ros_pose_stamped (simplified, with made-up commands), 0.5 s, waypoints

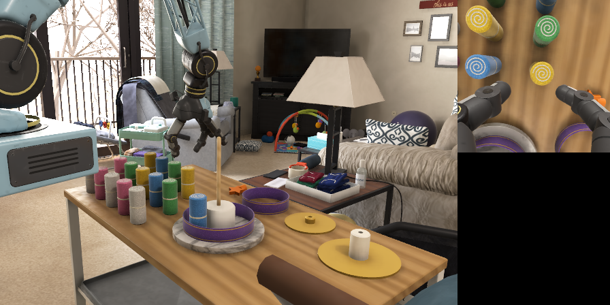R 667 162 171, 7 27 -96, 99 -14 3, 58, tips 0 -42 175, 30 124 157, 0 39 178, -30 124 157. Camera -226 -736 473, 75 61 -24, 64 -77 1
pose: {position: {x: 0.6668, y: 0.1615, z: 0.1713}, orientation: {x: -0.745, y: -0.651, z: -0.118, w: 0.080}}
gripper: {position: 0.0577}
thumb: {thumb_x: 0.0000, thumb_y: -0.0418, thumb_z: 0.1755}
index: {index_x: 0.0303, index_y: 0.1244, index_z: 0.1573}
middle: {middle_x: 0.0000, middle_y: 0.0392, middle_z: 0.1778}
ring: {ring_x: -0.0303, ring_y: 0.1244, ring_z: 0.1573}

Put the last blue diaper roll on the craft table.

pose: {position: {x: 0.5669, y: 0.1004, z: 0.1930}, orientation: {x: -0.565, y: -0.825, z: -0.012, w: -0.028}}
gripper: {position: 0.0587}
thumb: {thumb_x: 0.0000, thumb_y: -0.0426, thumb_z: 0.1755}
index: {index_x: 0.0303, index_y: 0.1239, index_z: 0.1574}
middle: {middle_x: 0.0000, middle_y: 0.0397, middle_z: 0.1777}
ring: {ring_x: -0.0303, ring_y: 0.1244, ring_z: 0.1572}
